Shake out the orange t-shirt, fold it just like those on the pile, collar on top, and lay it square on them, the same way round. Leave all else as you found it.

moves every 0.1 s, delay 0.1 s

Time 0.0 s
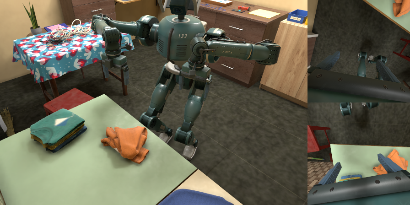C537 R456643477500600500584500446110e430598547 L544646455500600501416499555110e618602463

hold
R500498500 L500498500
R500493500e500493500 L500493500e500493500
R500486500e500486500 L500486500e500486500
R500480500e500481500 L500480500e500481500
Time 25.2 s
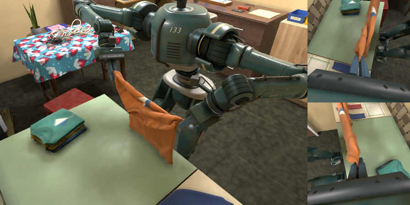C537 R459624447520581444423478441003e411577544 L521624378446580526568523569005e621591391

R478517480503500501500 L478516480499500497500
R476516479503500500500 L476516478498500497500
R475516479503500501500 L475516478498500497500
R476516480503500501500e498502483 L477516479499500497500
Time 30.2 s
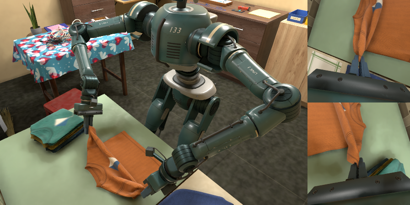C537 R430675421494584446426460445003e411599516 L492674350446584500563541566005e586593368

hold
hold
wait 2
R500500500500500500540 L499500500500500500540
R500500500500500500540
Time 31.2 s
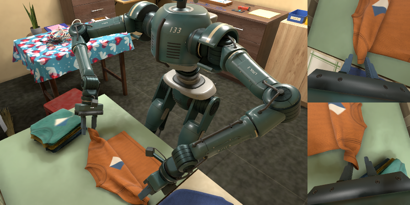C537 R430675421495584446426460445038e411600516 L492675351446584500563540566039e586593368

hold
hold
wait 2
R499497504 L503497499
R499493508 L507493498
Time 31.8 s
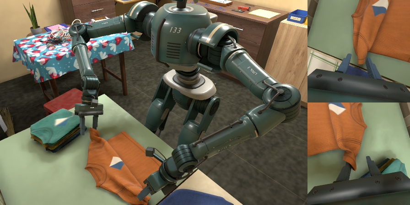C537 R430675421495584446426460445045e411600516 L492675351446584500563540566045e586593368

R499488511e497488511 L511488498
R499485512e497487513 L513485498
R499485511 L512485498
R499485508 L508485498
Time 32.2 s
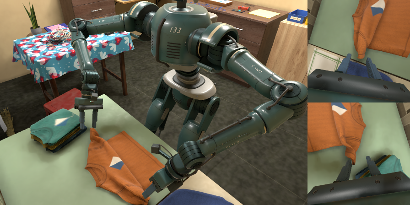C537 R430670426494584446426460445045e410596521 L497669350446584500563540566045e591591370

R500486502502501499500 L501487500501500499500
R501488495503501499500 L495487501501498498500
R501489488504502498500 L488488502501497495500
R501488483505504497500 L483488503502496493500
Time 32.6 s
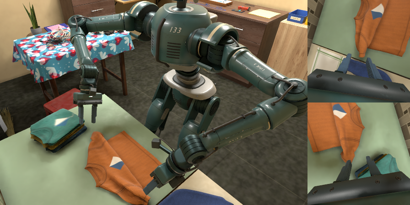C537 R430664426495586449425463445045e409592522 L497664350448585500563538568045e593590370

R501487478507506496500 L478488505502495492500
R502488476509506496500e502495481 L475488506502494491500e467489490
R503488474509506496500e509490463 L474488507503493490500e479492493
R504490473510506495500 L473489507503493490500e459489493
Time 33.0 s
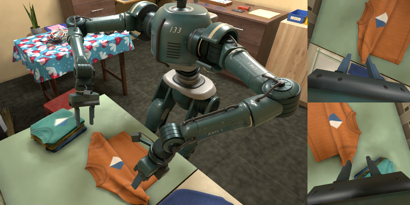C537 R430659416497591459419473448045e411590511 L487658352459591499562528574045e582587367

R504489472509506496500 L474491507503493489500
R503491475508506496500 L474489506502494490500
R502492478507506496500 L477492507503494492500
R502493482506505497500 L481493505502495493500
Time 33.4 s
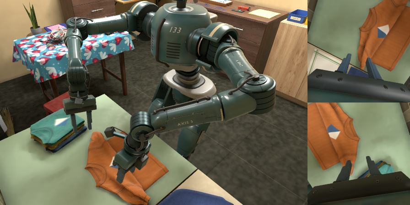C537 R432654405499596472413486453045e416586494 L476654355474596500557516580045e565583364

R502495487505503498500 L486495503501497495500
R501497491503502499500 L491497502501498497500
R501498496501501499500 L496499501
hold
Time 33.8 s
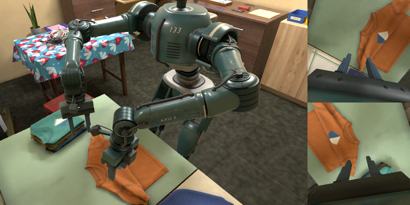C537 R432653400501598478411491456045e421586485 L471652357480598501554510583045e555581365

R500500500
hold
L500500500
hold
R500503500501501500500 L499502501500500499500
R500506501502502500500 L498506501500499498500
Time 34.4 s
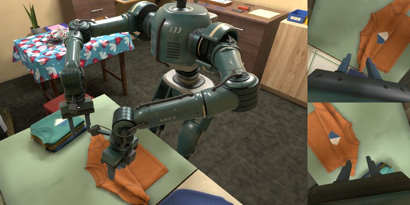C537 R432653400502598478410492456045e421586485 L470652357480598501554510583045e554581365

R500512501504504500500 L495513501500498496500
R500519501506507500500 L493520501500498495500
R500525502507509500500 L491525502500497494500
R500528502508510500500 L489528502500497493500e470510506
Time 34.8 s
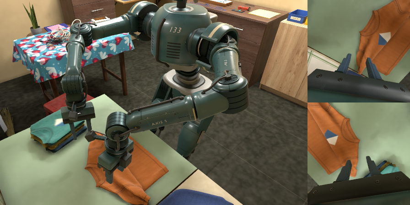C537 R432659400500599485407495463045e423588482 L468659357486599501552507585045e549583365

R501530502508510500500 L489530503500497492500e467511509
R501530502507509500500 L490530503500497493500
R501528502506507499500 L492528502499497494500
R500522501505506500500 L494523501499498496500
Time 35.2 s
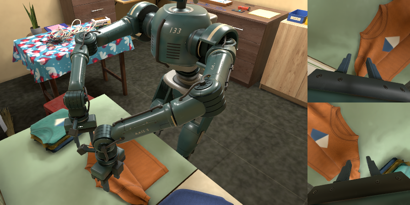C537 R433672401500600496403499476045e429596476 L464672358497600501549501587045e536589369

R500521501 L497521501500499498500
R500518500 L499518500
R500516500500500500500 L500516500
R500514500 L500514500
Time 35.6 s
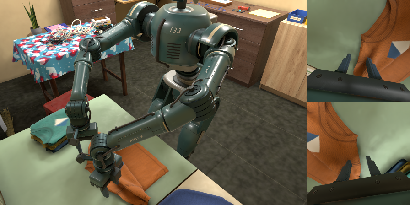C537 R433681401499600500402499480045e433601473 L463681358500600500548500588045e530595371

R500512500 L500511500
R500508500 L500508500
R500506500 L500505500
hold
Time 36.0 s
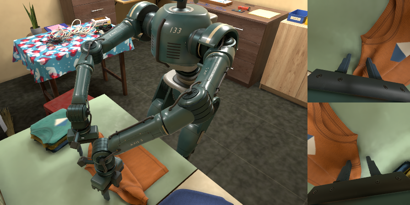C537 R433684401500600500402500480045e434604472 L463685359500600500548500588045e529598372

hold
R500505500500500500489 L499502499500500500489
hold
L500502500
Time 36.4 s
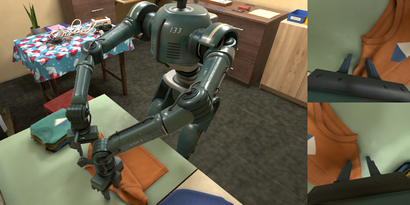C537 R433684401501600500402501480039e435604472 L462685358500600500548500588035e529598372

hold
hold
hold
R498505501500500501488 L500501499500500500488
hold
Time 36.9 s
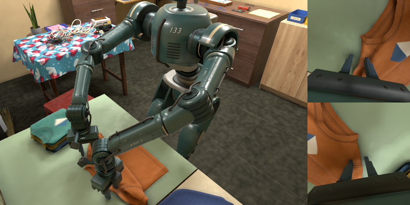C537 R433684401501600500402501480034e435604472 L463685359500600500548500588034e529598372

hold
R498504501
R498504501500501501490 L499500500500500500489
hold
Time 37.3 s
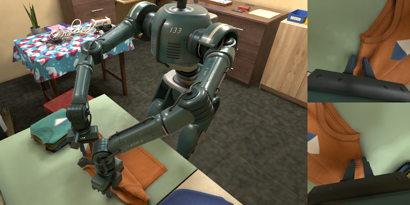C537 R433684401501600500402501480019e434604472 L463685358500600500548500588018e529598372

R498504501500500501497
hold
hold
hold
R498504501501500501494 L500501500500500500494
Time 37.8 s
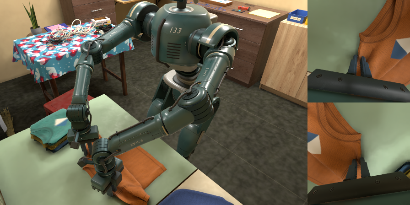C537 R433684401501600500402500480012e434604472 L463685359500600500548500588011e529598372

R498504501501500501494 L500501500500500500494
L500501499
hold
hold
